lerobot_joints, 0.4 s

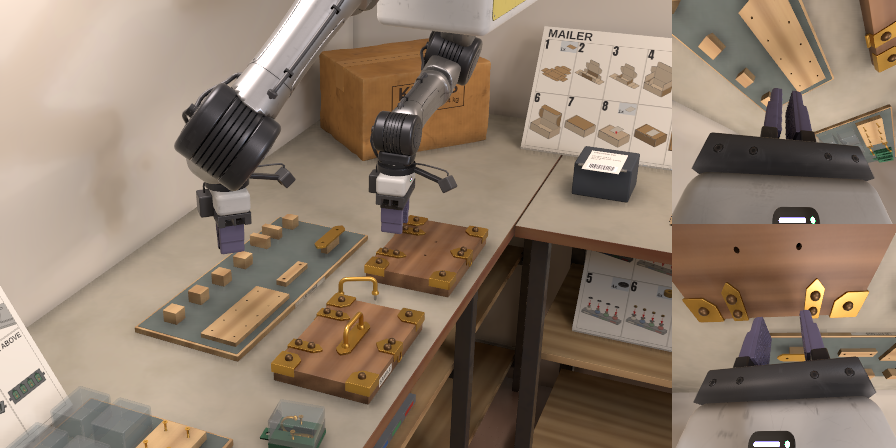R joints 19 24 -98 111 16 -85 85, 131 -36 878, 1 0 -100, -20 98 0, 38. L joints 10 60 -59 121 -141 73 -77, 270 297 949, 0 0 -100, -71 71 0, 9. Torso joints 587. Base. Camera -539 1464 1648, 42 -80 -43, -89 -46 -1
{"right_j1.pos": 19.4, "right_j2.pos": 23.7, "right_j3.pos": -97.8, "right_j4.pos": 110.9, "right_j5.pos": 15.6, "right_j6.pos": -85.1, "right_j7.pos": 84.7, "right_grip.pos": 40, "left_j1.pos": 10.2, "left_j2.pos": 60.0, "left_j3.pos": -58.6, "left_j4.pos": 120.9, "left_j5.pos": -141.4, "left_j6.pos": 73.1, "left_j7.pos": -76.9, "left_grip.pos": 10, "t1.pos": 587.0, "forward.pos": 0.0, "left.pos": 0.0, "turn_left.pos": 0.0}

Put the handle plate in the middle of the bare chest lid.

{"right_j1.pos": 31.3, "right_j2.pos": 20.0, "right_j3.pos": -104.7, "right_j4.pos": 106.6, "right_j5.pos": 25.3, "right_j6.pos": -80.5, "right_j7.pos": 57.3, "right_grip.pos": 40, "left_j1.pos": 10.2, "left_j2.pos": 59.9, "left_j3.pos": -58.6, "left_j4.pos": 120.8, "left_j5.pos": -141.4, "left_j6.pos": 73.0, "left_j7.pos": -77.0, "left_grip.pos": 10, "t1.pos": 587.5, "forward.pos": 0.0, "left.pos": 0.0, "turn_left.pos": 0.0}
